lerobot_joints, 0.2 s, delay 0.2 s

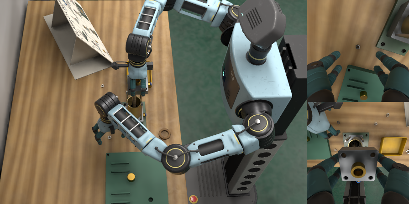R joints 102 23 -87 95 -78 97 -17, 445 -38 232, -1 0 -100, 0 -100 0, 69, tips 19 -42 131, 19 44 131, -19 43 131, -19 -42 131. L joints 71 17 -73 69 -111 94 -115, 552 82 63, 0 0 -100, -96 -29 0, 76, tips 19 46 131, 19 -46 131, -19 -46 131, -19 46 131. Torso joints 745. Base. Camera 497 816 1447, -7 -54 -84, -100 6 5
{"right_j1.pos": 102.2, "right_j2.pos": 23.0, "right_j3.pos": -86.6, "right_j4.pos": 94.8, "right_j5.pos": -77.6, "right_j6.pos": 97.3, "right_j7.pos": -17.0, "right_grip.pos": 62, "right_thumb_x.pos": 18.8, "right_thumb_y.pos": -41.7, "right_thumb_z.pos": 131.1, "right_index_x.pos": 18.6, "right_index_y.pos": 43.5, "right_index_z.pos": 131.4, "right_middle_x.pos": -18.6, "right_middle_y.pos": 43.4, "right_middle_z.pos": 131.4, "right_ring_x.pos": -18.6, "right_ring_y.pos": -41.9, "right_ring_z.pos": 131.3, "left_j1.pos": 71.4, "left_j2.pos": 17.4, "left_j3.pos": -72.8, "left_j4.pos": 69.4, "left_j5.pos": -110.8, "left_j6.pos": 94.1, "left_j7.pos": -114.7, "left_grip.pos": 68, "left_thumb_x.pos": 18.5, "left_thumb_y.pos": 46.1, "left_thumb_z.pos": 131.1, "left_index_x.pos": 18.6, "left_index_y.pos": -45.8, "left_index_z.pos": 131.3, "left_middle_x.pos": -18.6, "left_middle_y.pos": -46.4, "left_middle_z.pos": 131.4, "left_ring_x.pos": -18.6, "left_ring_y.pos": 46.2, "left_ring_z.pos": 131.0, "t1.pos": 744.8, "forward.pos": 0.0, "left.pos": 0.0, "turn_left.pos": 0.0}

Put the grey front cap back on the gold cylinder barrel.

{"right_j1.pos": 102.9, "right_j2.pos": 20.3, "right_j3.pos": -87.5, "right_j4.pos": 90.6, "right_j5.pos": -77.9, "right_j6.pos": 96.5, "right_j7.pos": -18.6, "right_grip.pos": 49, "right_thumb_x.pos": 18.7, "right_thumb_y.pos": -12.2, "right_thumb_z.pos": 125.4, "right_index_x.pos": 18.6, "right_index_y.pos": -3.5, "right_index_z.pos": 118.3, "right_middle_x.pos": -18.6, "right_middle_y.pos": -3.5, "right_middle_z.pos": 118.3, "right_ring_x.pos": -18.6, "right_ring_y.pos": 2.7, "right_ring_z.pos": 118.4, "left_j1.pos": 71.4, "left_j2.pos": 17.4, "left_j3.pos": -72.7, "left_j4.pos": 69.5, "left_j5.pos": -110.8, "left_j6.pos": 94.2, "left_j7.pos": -114.6, "left_grip.pos": 68, "left_thumb_x.pos": 18.5, "left_thumb_y.pos": 46.8, "left_thumb_z.pos": 131.0, "left_index_x.pos": 18.6, "left_index_y.pos": -46.6, "left_index_z.pos": 131.1, "left_middle_x.pos": -18.6, "left_middle_y.pos": -46.5, "left_middle_z.pos": 131.4, "left_ring_x.pos": -18.6, "left_ring_y.pos": 46.3, "left_ring_z.pos": 131.0, "t1.pos": 744.5, "forward.pos": 0.0, "left.pos": -0.1, "turn_left.pos": 0.0}
